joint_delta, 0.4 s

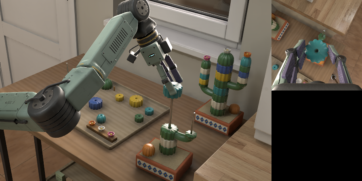R joints 91 107 -64 95 -99 103 -116, 633 -412 305, 23 -45 -86, -88 -48 1, 54. Torso joints 583. Base. Camera -208 -955 860, 67 54 -50, 64 -77 3

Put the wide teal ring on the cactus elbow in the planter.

R506487489520492489511494
